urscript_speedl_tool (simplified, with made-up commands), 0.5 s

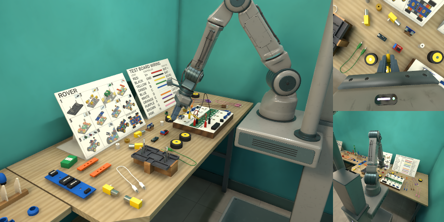R 45 497 1144, -39 92 -5, -13 0 99, 11. Base. Camera 609, 1 38 93, 100 -2 0

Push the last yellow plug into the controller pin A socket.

speedl(in_tool([0.000, 0.034, -0.058, -0.16, -0.28, 0.46]), a=5)
rq_move(255)
set_base([0.000, 0.000, 0.000])
